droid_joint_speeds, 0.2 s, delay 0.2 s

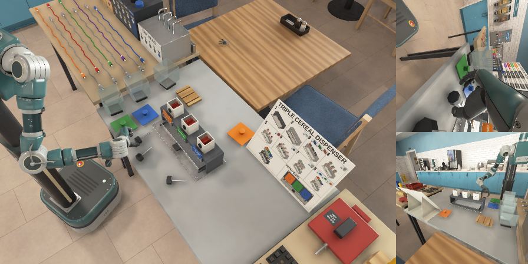R joints -38 12 43 104 85 -72 -139, 242 -376 48, 60 -15 -78, 25 97 0, 58, tips 15 11 125, 23 83 125, 6 84 125, -9 40 66, -22 39 59. Torso joints 791. Base. Camera -283 -1125 1320, 48 33 -82, 57 -82 0

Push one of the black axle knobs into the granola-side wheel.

[0.14, 0.05, -0.08, -0.20, -0.04, 0.05, -0.07, 0.53, 0.001, 0.005, 0.000, 0.000, -0.002, 0.000, 0.000, -0.006, 0.003, 0.001, 0.000, 0.004, 0.004, 0.000, 0.005, 0.000, 0.000, 0.000, 0.00]
